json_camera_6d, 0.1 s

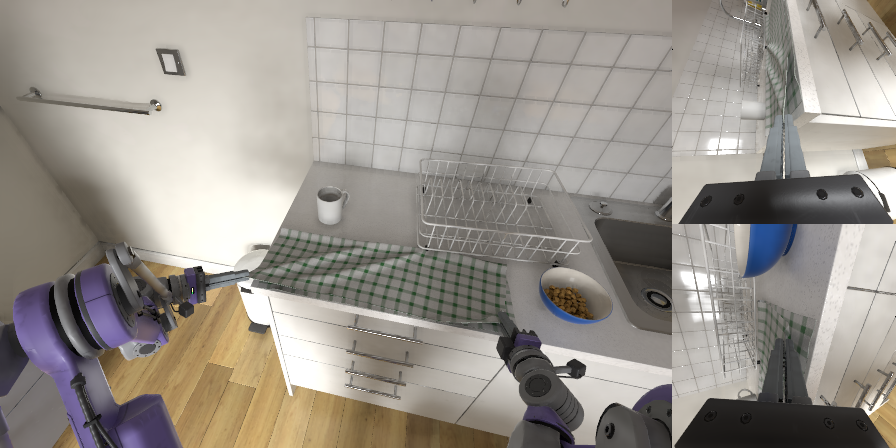R 386 220 751, 16 -28 95, -10 95 30, 2. L -238 133 842, 84 -12 53, -9 93 35, 2. Camera 707, 0 -72 -69
{"right": {"position": [0.386, 0.220, 0.751], "rotation": [0.981, 0.143, -0.127, -0.100, 0.950, 0.296], "gripper": 0.002}, "left": {"position": [-0.238, 0.133, 0.842], "rotation": [0.533, 0.345, -0.773, -0.091, 0.931, 0.353], "gripper": 0.002}}

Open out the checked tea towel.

{"right": {"position": [0.394, 0.204, 0.746], "rotation": [0.981, 0.144, -0.127, -0.104, 0.955, 0.279], "gripper": 0.000}, "left": {"position": [-0.230, 0.117, 0.837], "rotation": [0.539, 0.317, -0.781, -0.096, 0.944, 0.317], "gripper": 0.000}}
